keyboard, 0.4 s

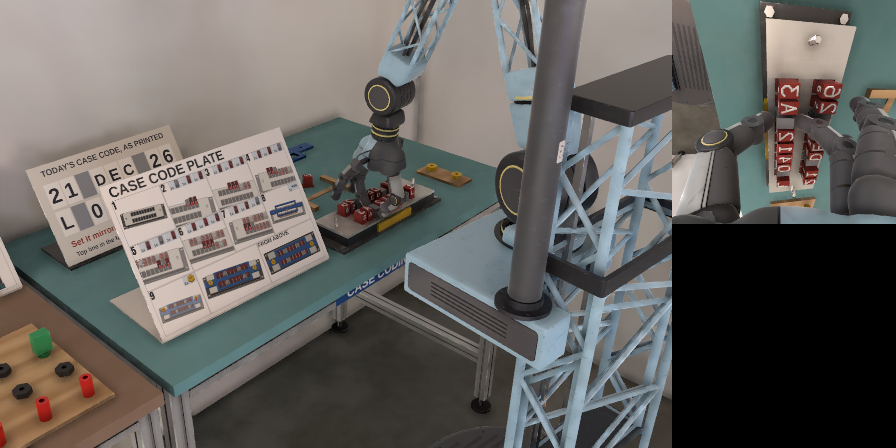R 87 768 1503, -9 99 8, -72 -12 68, 26, tips 0 -26 175, 30 94 177, 0 23 177, -30 95 176. Base. Camera 830, 0 48 88, 100 0 0

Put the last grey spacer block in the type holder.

> r20 x1 index 0 5 -3 middle 0 1 0 ring 0 5 -2
